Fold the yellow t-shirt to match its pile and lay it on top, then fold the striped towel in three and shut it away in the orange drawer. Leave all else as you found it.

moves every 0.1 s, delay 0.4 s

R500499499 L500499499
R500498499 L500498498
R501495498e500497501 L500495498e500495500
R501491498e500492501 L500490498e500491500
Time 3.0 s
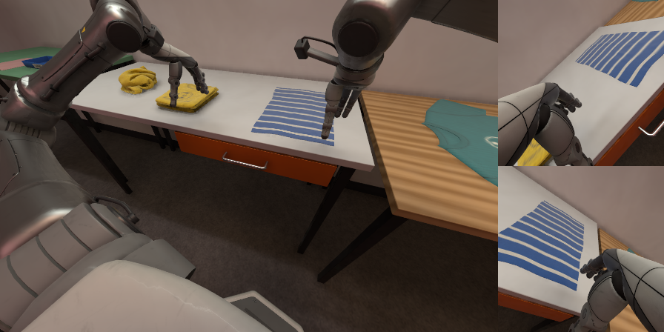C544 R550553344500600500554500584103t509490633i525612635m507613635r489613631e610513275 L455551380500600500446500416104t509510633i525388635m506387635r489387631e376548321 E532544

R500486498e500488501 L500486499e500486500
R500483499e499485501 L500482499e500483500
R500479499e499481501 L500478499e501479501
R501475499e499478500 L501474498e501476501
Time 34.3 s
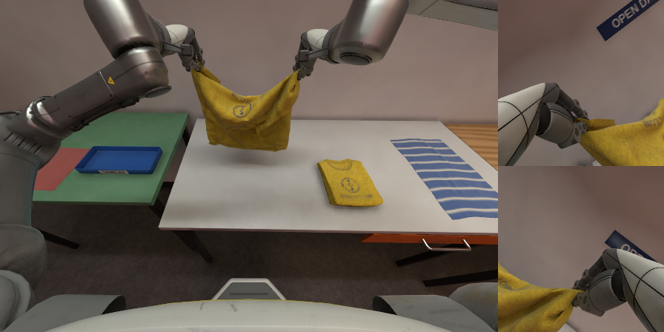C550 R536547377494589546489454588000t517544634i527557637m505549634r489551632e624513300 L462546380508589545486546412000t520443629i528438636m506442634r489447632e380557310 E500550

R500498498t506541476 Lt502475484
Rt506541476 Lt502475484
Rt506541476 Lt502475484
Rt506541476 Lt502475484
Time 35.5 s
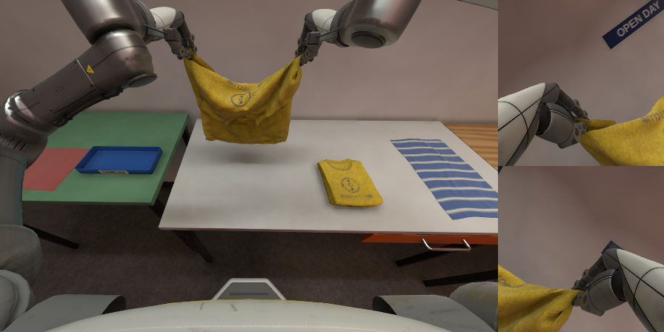C550 R536540378492586550485450585000t518545634i527557637m505548634r489551632e626511298 L459540379509587549485550415000t520443629i528438636m506442634r489447632e377554309 E500550

Rt506541476 Lt502475484
R500500497t506541476 L499499499t502475484
R498500493499500500500t506541476 L497500502t502475484
R494499487498501499500t506541476 L494500507501501500500t502475484
R489499480497503499500t506541476 L491500512501502500500t502475484
R485500474497504500500t506541476 L487501515500502500500t502475484
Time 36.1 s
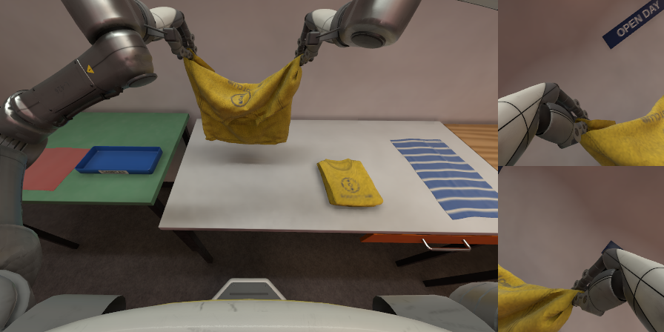C550 R536540378492586550485450585000t518545634i527557637m505548634r489551632e626511298 L459540379509587549485550415000t520443629i528438636m506442634r489447632e377554309 E500550

R481501470496504500500t506541476 L485502518500502500500t502475484
R480501468495504499500t506541476 L484502520501502500500t502475484
R479502469495505499500t506541476 L484502520501502500500t502475484
R477502470495505499500t506541476 L485502519501502500500t502475484
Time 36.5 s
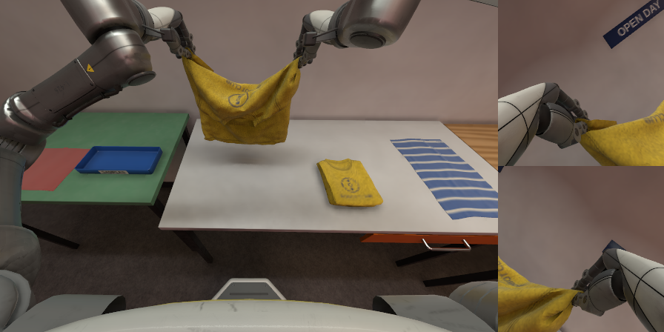C550 R534540374493588548487452587000t518545634i527557637m505548634r489551632e624510299 L457540382510587549484550415000t520443629i528438636m506442634r489447631e376555308 E500550

R476502472494505499500t506541476e469486517 L486503518501503500500t502475484
R476503474494505499500t506541476e467486516 L487504517t502475484
R475503477495505499500t506541476 L488504515500502500500t502475484
R474503480495504500500t506541476 L489503514500503500500t502475484
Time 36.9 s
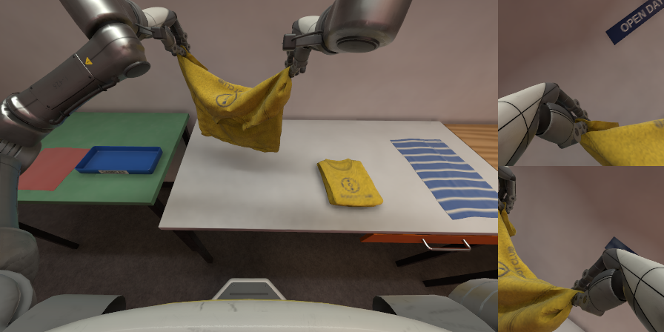C550 R526541361496590543492457590000t518545634i527557637m505548634r489551632e617506303 L451541391511587549481550416000t520443629i528438636m506442634r489447631e374556306 E500550

R473503482496503500500t506541476 L490503514500503500500t502475484
R473504483497502500500t506541476 L491504514500503500500t502475484
R472504483497501500500t506541476 L491504513500503500500t502475484
R470505483497501500500t506541476 L491504512t502475484
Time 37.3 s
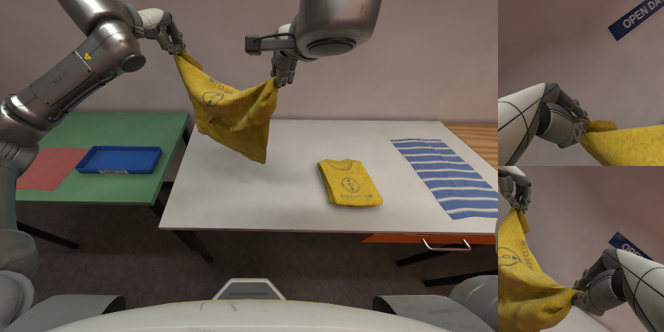C550 R518543352499593537498463593000t518545634i527557637m505548634r489551632e604500310 L446543398512587549478550416000t520443629i528438636m506442634r489447631e374557304 E500550

R469505484497501500500t506541476e461492508 L491505512500502500500t502475484
R468506485497501500500t506541476e461486503 L492506512500503500500t502475484
R468506486497501500500t506541476e461488502 L493505512500503500500t502475484
R467506486497501501500t506541476e460487499 L493505511500503500500t502475484
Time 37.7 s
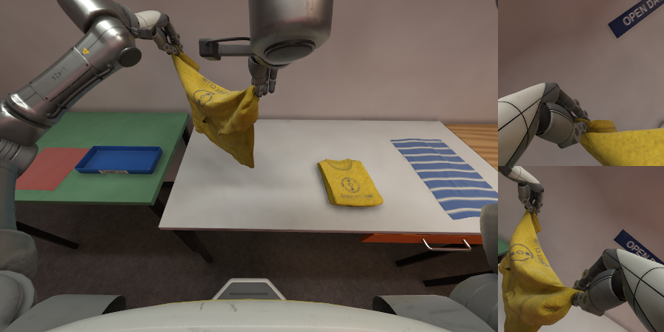C550 R505545343501595531502469595000t518545634i527557637m505548634r489551632e589497316 L441545405515587547474549417000t520443629i528438636m506442634r489447631e373557304 E500550

R466507487497501501500t506541476e460489497 L494506510500503500500t502475484
R466507488497501501500t506541476e460495499 L494507510500503501500t502475484
R466507489497501501500t506541476e461503502 L494507509500503501500t502475484
R466507490497501501500t506541476e462507503 L495506509500503500500t502475484
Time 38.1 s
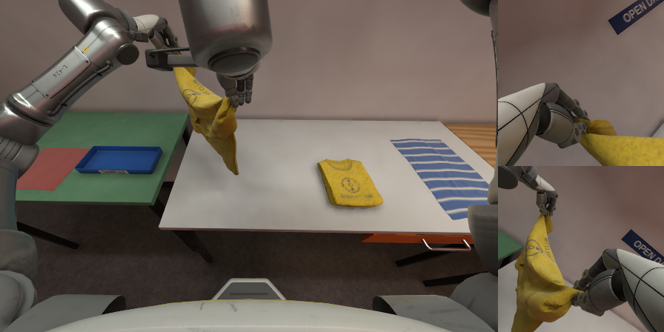C550 R491548337502596527503473596000t518545634i527557637m505548634r489551632e573492318 L437548411516587546471549418000t520443629i528438636m506442634r489447631e374557304 E500550

R466508491498501500500t506541476 L495507508500502500500t502475484
R466508491498501500500t506541476 L495507507500502500500t502475484
R466508492498501501500t506541476 L495507505500503500500t502475484
R467509493497501501500t506541476 L496508505500503500500t502475484
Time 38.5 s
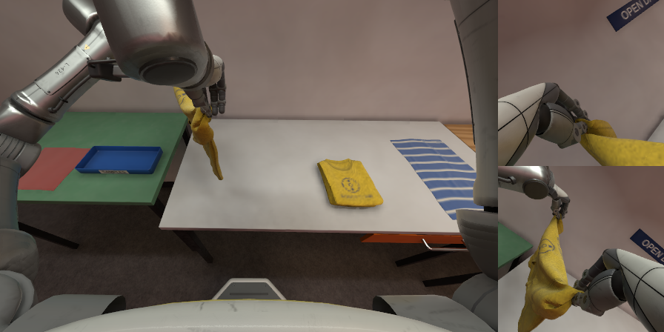C550 R478551333502597523505477597000t518545634i527557637m505548634r489551632e556489317 L434551415517588545467548419000t520443629i528438636m506442634r489447631e374557305 E500550

R468509494497501501500t506541476 L497508504500503501500t502475484
R468510495497501501500t506540476 L498509504499503501500t502475484
R468510496497500501500t506540476e470503490 L497509503499503501500t502475484
R468511496497499501500t506540476e470502489 L498510503499503501500t502475484
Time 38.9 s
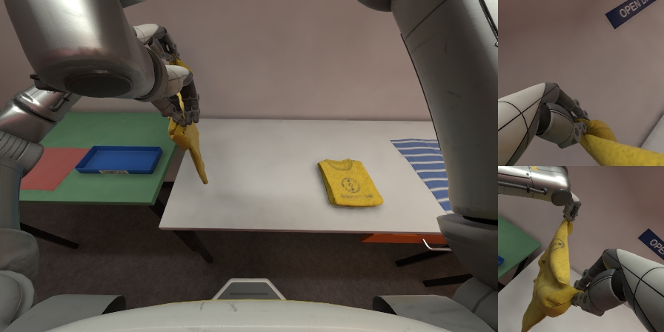C550 R461555329503598519507481598000t518545634i527557637m505548634r489551632e540491317 L432555419520588543464548420000t520443629i528438636m506442634r489447631e375558305 E500550

R468510496498499502500t506540476 L498511502498503501500t502475484
R469511496498500502500t506540476 L498511502498503501500t502475484
R472511498498500501500t506540476 L499511502499503501500t502475484
R477509499498500501500t506540476e480521499 L500509501499503501500t502475484
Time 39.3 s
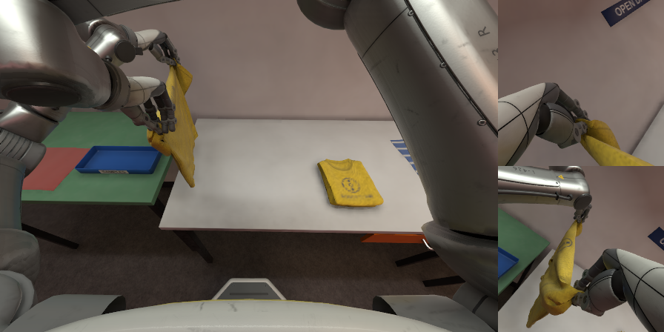C550 R447560328503599514509486599000t518545634i527557637m505547633r489551632e526494314 L430559421520589541460546421000t520443629i528438636m506442634r489447631e376558305 E500550

R483507499t506540476e486522503 L500506499t502475484e501498503
R490504499499499501500t506540476e491517503 L501503499499501500500t502475484
R496501498t506540476e495509502 Lt502475484
Rt506540476 Lt502475484
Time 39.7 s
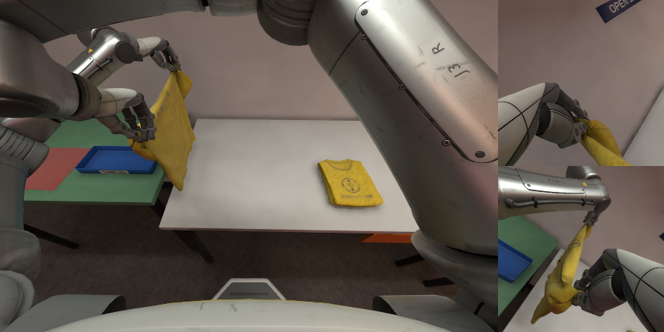C550 R434565327502599510509490599000t518545634i527557637m505547633r489551632e514498310 L429565423521590539456544422000t520443629i528438636m506442634r489447631e377559306 E500550

Rt506540476 Lt502475484
Rt506540476 Lt502475484
Rt506540476 Lt502475484
Rt506540476 Lt502475484
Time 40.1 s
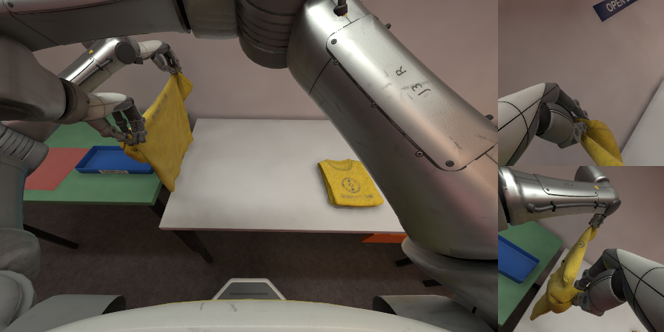C550 R428567327502600508509491599000t518545634i527557637m505547633r489551632e510504311 L429567423522590537454543422000t520443629i528438636m506442634r489447631e377558306 E500550

R502498499t506540476 Lt502475484
Rt506540476 L502498498t502475484
Rt506540476 Lt502475484
Rt506540476 Lt502475484
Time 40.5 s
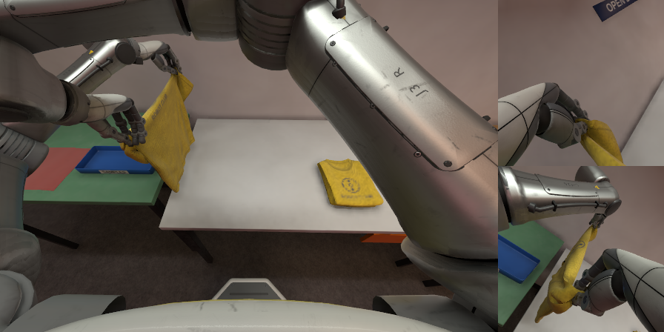C550 R428567327502600508508491599000t518545634i527557637m505547633r489551632e510505311 L428567423522590537454543422000t520443629i528438636m506442634r489447631e377559306 E500550

Rt506540477 Lt502475484
Rt506540477 Lt502475484
Rt506540477 Lt502475484
Rt506540476 L502498499t502475484
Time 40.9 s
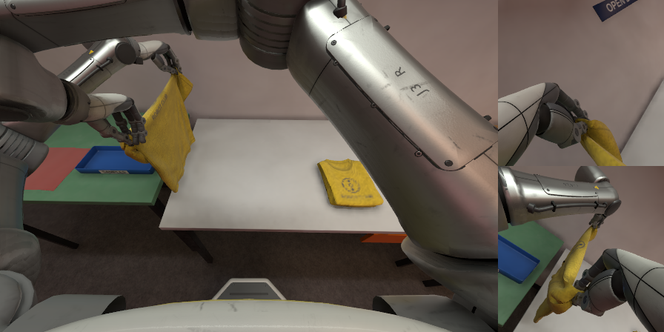C550 R428567327501600509508491599000t518545634i527557637m505547633r489551632e510504311 L429567423522590537454543422000t520443629i528438636m506442634r489447631e376559306 E500550

Rt506540477 Lt502475484
Rt506540477 Lt502475484
Rt506540477 Lt502475484
Rt506540476 Lt502475484
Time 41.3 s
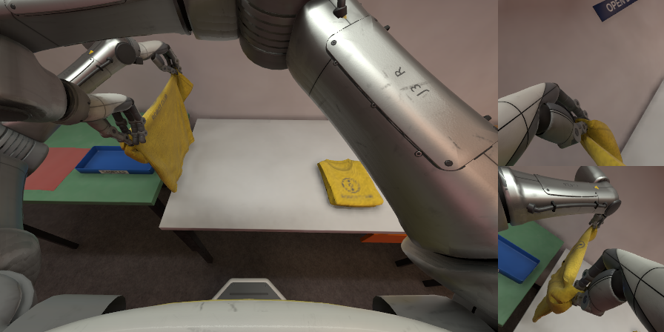C550 R428567327501600509508491599000t518545634i527557637m505547633r489551632e510504311 L429567423522590537454543422000t520443629i528438636m506442634r489447631e377559306 E500550

Rt506540476 Lt502475484
Rt506540476m500492495 Lt502475484
Rt506540476 Lt502475484
Rt506540476 Lt502475484
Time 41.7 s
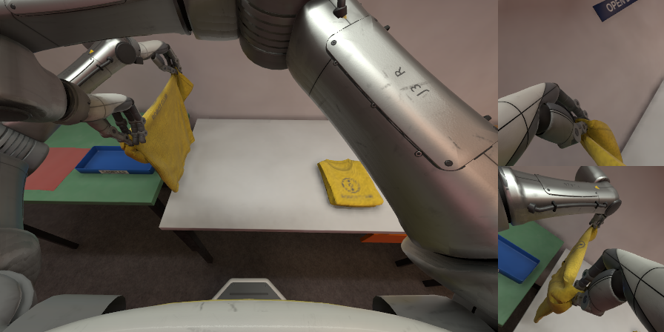C550 R428567327501600509508491599000t518545634i527557637m505547633r489551632e510504311 L429567423522590537454543422000t520443629i528438636m506442634r489447631e377558306 E500550

Rt506540476 Lt502475484
Rt506540476 Lt502475484
Rt506540476 Lt502475484
Rt506540476 Lt502475484
Rt506540476 Lt502475484
Rt506540476 Lt502475484
R501503498t506540476 L501502499t502475484
R500507498500501501500t506540476 L500507499t502475484
R500513497t506540476 L499513499t502475484
R500518497t506540476 L500517499t502475484
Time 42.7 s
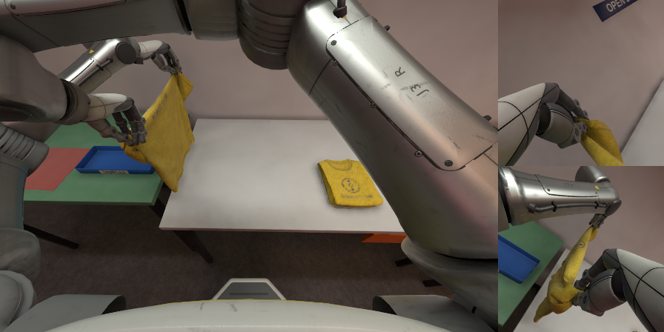C550 R428567327501600509508491599000t518545634i527557637m505547633r489551632e510504311 L429567423522590537454543422000t520443629i528438636m506442634r489447631e377558306 E500550

R503521497500501500500t506540476 L503521499499501501500t502475484
R507522498t506540476e498508502 L508523499t502475484
R514522498499502501500t506540476e503501502 L514522499498501502500t502475484
R520521498499502501500t506540476e507501505 L520521499498501502500t502475484
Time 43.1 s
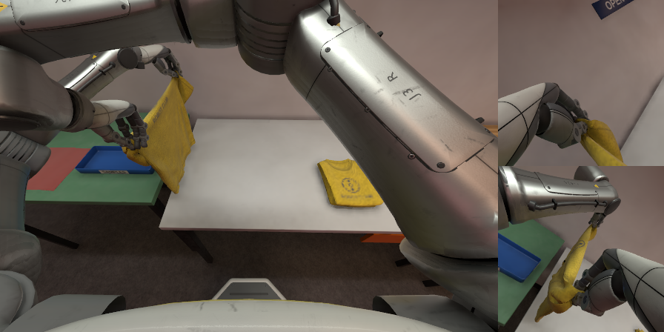C550 R428571326501600508509492599000t518545634i527557637m505547633r489551632e510506312 L428571423522590537454543422000t520443629i528438636m506443634r489447631e376560306 E500550

R523520499499502500500t506540476 L524520499498501501500t502475484
R523520499t505540476 L524520499498501501500t502475484
R522520499499501500500t505540476 L522520499t502475484
R521520498t505540476 L521520498t502475484
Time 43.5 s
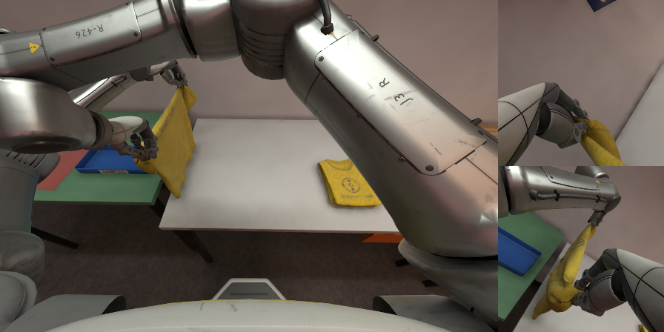C550 R430580326501600508511492599000t518545634i527557637m505547633r489551632e510508312 L431580423521591535453541422000t520443629i528438636m506443634r489447631e378564306 E500550

R521520498500501500500t505540476 L521520498500501501500t502475484
R521520498t505540476 L521519498t502475484
R521520499499501500500t505540476 L522520499499500501500t502475484
R521520499t505540476 L522520499t502475484
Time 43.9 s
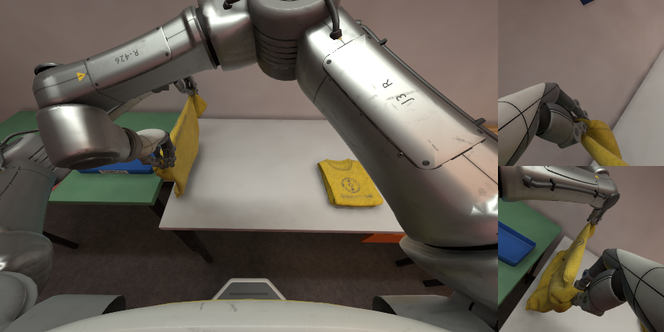C550 R439589326500600507513493599000t518545634i527557637m505547633r489551632e515510316 L440589423520593532452538421000t520443629i528438636m506443634r489447631e382569308 E500550

R522520499t505540476 L522519499t502475484
R522519498500501499500t505540476 L521519499500501500500t502475484
R522519498t505540476e512518510 L521519498t502475484
R521519498499501500500t505540476e516521512 L522520498499501501500t502475484
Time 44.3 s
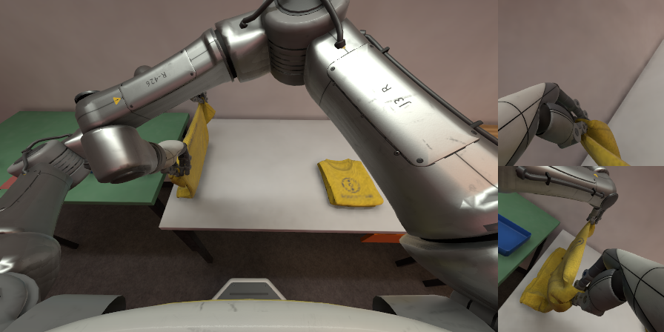C550 R449599326500600506514494599000t518545634i527557637m505547633r489551632e519514320 L449599423519593531451536421000t520443629i528438636m506443634r489447631e387575310 E500550

R522520499t505540476 L523520499t502475484
R523519500500501500500t505540476 L523518499t502475484
R522519499t505540477 L522518498t502475484
R521518498500501500500t505540477 L522518498499500500500t502475484
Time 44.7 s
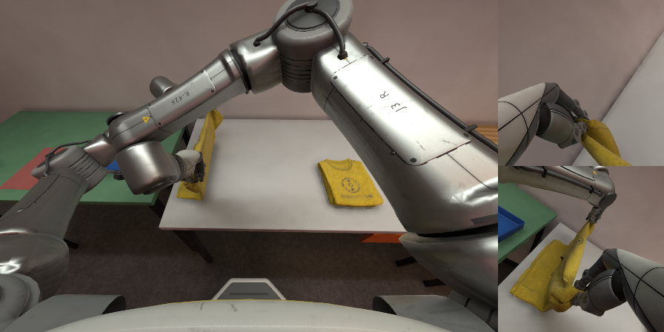C550 R457608326501600506515494599000t518545634i527558637m505547633r489551632e524518324 L458607423519593530450536421000t520443629i528438636m506443634r489447631e392581312 E500550

R522519498t505540477 L522519499499500501500t502475484
R523519499499501500500t505540477 L523519499t502475484
R523520499t505540477 L523519499500501501500t502475484
R522519499t505540477 L522519499t502475484
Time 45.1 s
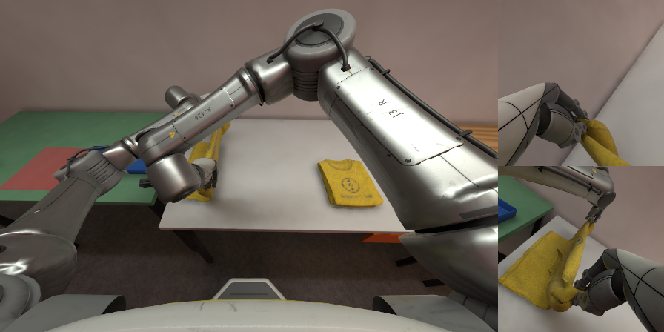C550 R466616326500600506516494598000t518545634i527558637m505547633r489551632e529524327 L466616423518594529450535421000t520443629i528438636m506443634r489447631e398586313 E500550

R522519498500501500500t505540477 L522518498499500500500t502475484
R523519498t505540477 L523518498499500501500t502475484
R523518499500501500500t505540477 L523518498t502475484
R523518499t505540477e511508503 L523518499500501501500t502475484
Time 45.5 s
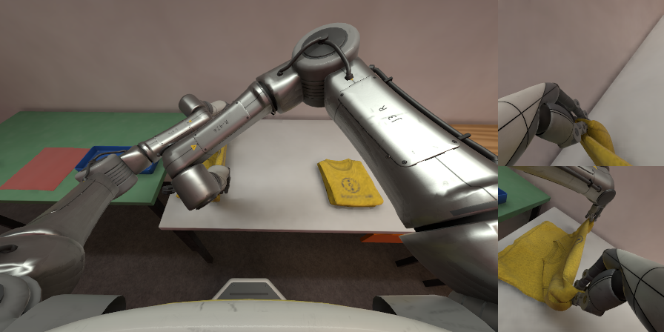C550 R475625326500600504517496598000t518545634i527558637m505547633r489551632e534528329 L475625423517594528449533421000t520443629i528438636m506443634r489447631e406591314 E500550

R523517499500501500500t505540477e509506502 L523518499t502475484
R524516498t505540477e510506502 L524516499t502475484
R524516499499501500500t505540477 L525515498499500501500t502475484
R525516499t505540477 L524515498t502475484
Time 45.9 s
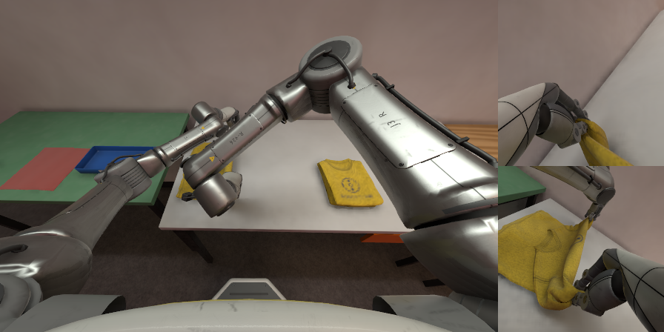C550 R484633326500600504519496598000t518546634i527558637m505547633r489551632e539533331 L485633423517595527448531420000t520443629i528438636m506443634r489447631e414595315 E500550

R525515499499502500500t505540477 L525514499499501501500t502475484
R526514499t505540477 L526513499498501501500t502475484
R524512499499502499500t505540477 L525510499498501501500t502475484
R521510499t505540477 L522509498499501501500t502475484
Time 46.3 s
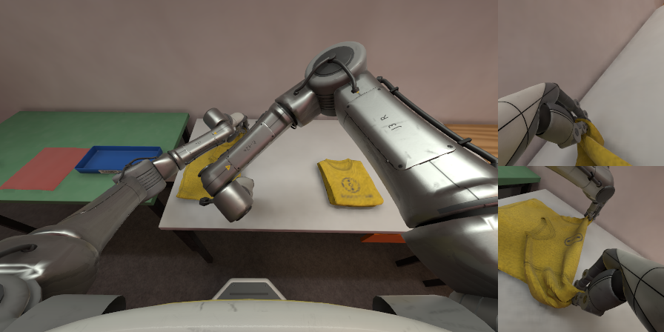C550 R494640325500600503520497598000t518546634i527558637m505547633r489551632e544535332 L494640423516595525447530420000t520443629i528438636m506443634r489447631e423598316 E500550

R517507498500501500500t505540477 L516507498499501501500t502475484
R512505498500501500500t505540477 L512504499t502475484
R507502499t505540477 L507501499t502475484
Rt505540477 Lt502475484
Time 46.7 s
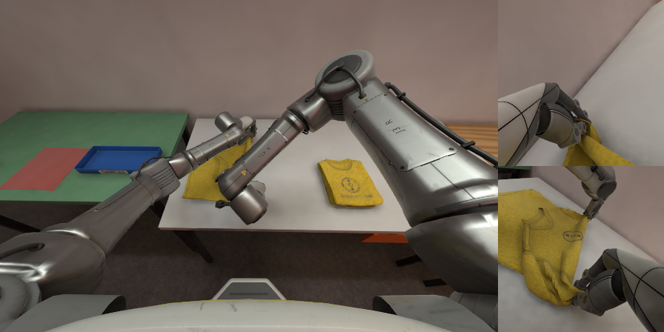C550 R504646326500600502522498597000t518546634i527558637m505547633r489551632e550539333 L504646423515596522446527420000t520443629i528438636m506443634r489447631e433598317 E500550

Rt505540477 L500499498t502475484
Rt505540477 Lt502475484
Rt505540477 Lt502475484
Rt505540477 Lt502475484
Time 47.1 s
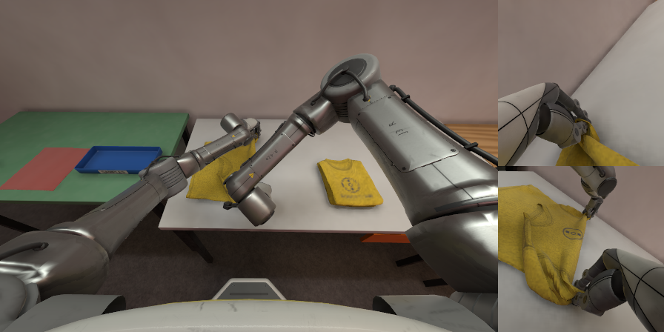C550 R508648325500600502523498597000t518546634i527558637m505547633r489551632e554541333 L508648423515597522445526420000t520443629i528438636m506443634r489447631e439597318 E500550

Rt505540477 Lt502475484
R499500499t505540477 Lt502475484
Rt505540477 Lt502475484
Rt505540477 Lt502475484
R500499499t505540477 Lt502475484
Rt505540477 Lt502475484
Rt505540477 Lt502475484
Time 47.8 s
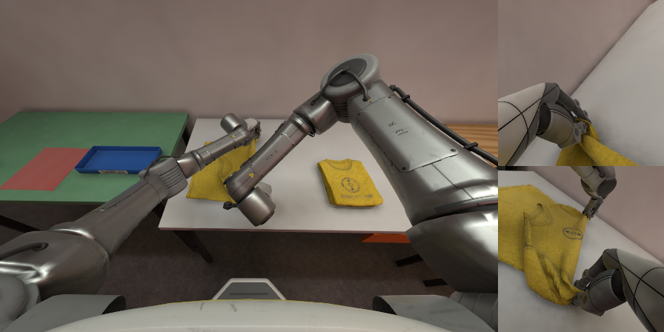C550 R508648325500600502523498597000t518546634i527558637m505547633r489551632e554541333 L508648423515597522445526420000t520443629i528438636m506443634r489447631e439598318 E500550

Rt505540477 Lt502475484
Rt505538478i492472486m500493495r500501500 Lt502477486i493525488m500510495
Rt502523489i495484493m501502499r499506500 Lt500491495i495517493m500504498r500495500
Rt499501498i498502499m501513502r500511500 Lt497511503i497504497m501496500r500491500
Rt498490500i499510499m501517502r500508499 Lt496521505i499497499m501492501
Rt498487501i498510499m501518503r500509500 Lt496524506i497495499m501490501r500491500
Rt498487502i499506498m500513502r500506500 Lt496524505i497496499m501491501
Rt499495501i499501499m500504501 Lt499508501i498498500m500497500
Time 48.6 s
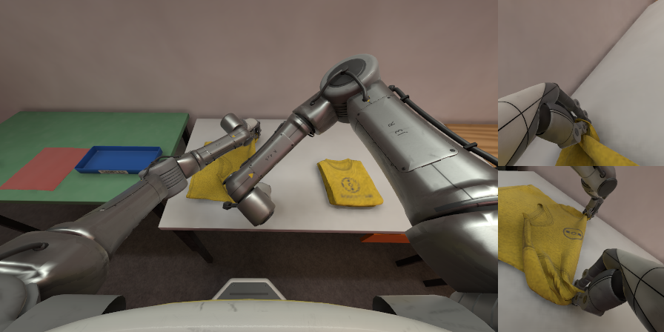C550 R508648325500600502523498597000t518546634i527558637m505547633r489552631e554541333 L508648423515597522445526420000t520443629i528438636m506442634r489447631e439598318 E500550

Rt500499500i500498500r500502500 Lt500499500m500501500
Rt500499500i500501501m500501500r500504500 Lt500499500i500497501m500498500r500496500
Rt499495499i500505500m500505499r500507500 Lt499504500i501493500m500494500r500493500
Rt499494500i500506500m500506500r500507500 Lt499506500r500493500
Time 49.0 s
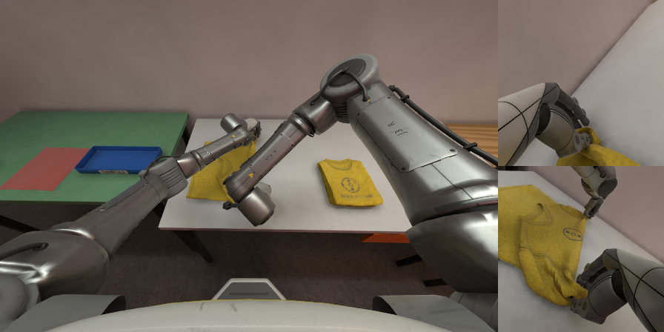C550 R508648325500600502523498597016t516535634i525569636m507567635r489565631e554541333 L508648423515597522445526420016t516466634i525434635m507433635r489435631e439598318 E500550

hold
Rm500502500
hold
Rt500498500i500502500m500501500r500502500 Lt500502500i500498500m500498500r500498500
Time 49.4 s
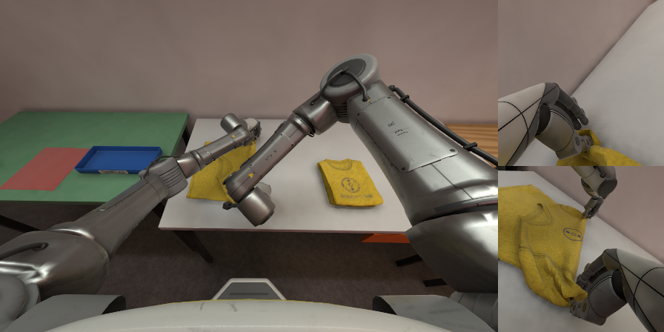C550 R508648325500600502523498597020t516532634i525569636m507569636r489569631e554541333 L508648423515597522445526420021t515468634i524431635m507430635r489430631e439598318 E500550

Rt499495500i500505500m500505500r500505500 Lt499505500i500495500m500495500r500495500
Rr500505500
hold
hold
hold
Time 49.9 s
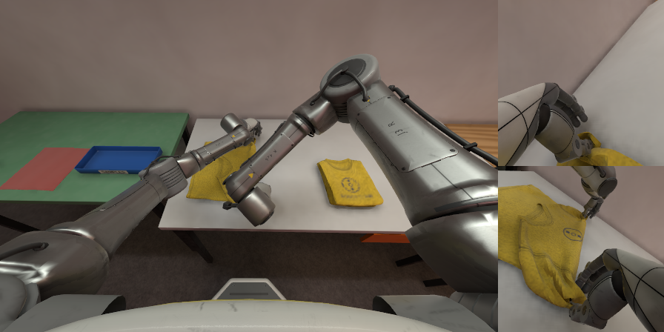C550 R508648325500600502523498597031t515527634i525574636m507574635r489575631e554541333 L508648423515597522445526420031t515473634i525426635m507426635r489425631e439598318 E500550

R500498499t500498500i500502500m500502500r500501500 L500498499t500502500i500498500m500498500r500498500
R500496498r500502500 L500496499t500503500
R500492497 L500492500
R500487496t500499500 L500486501e500489506
R500481497 L499480501
R498476498 L498474500
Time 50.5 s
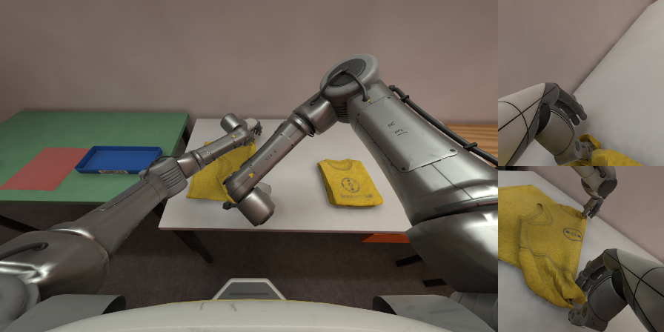C550 R508648325500600502523498597039t514523634i525578636m507579635r489579631e554540333 L508648423515597522445526420038t514476634i525422635m507422635r489421631e439598318 E500550

R498476499 L498475498
R499485499 L498485498
hold
hold
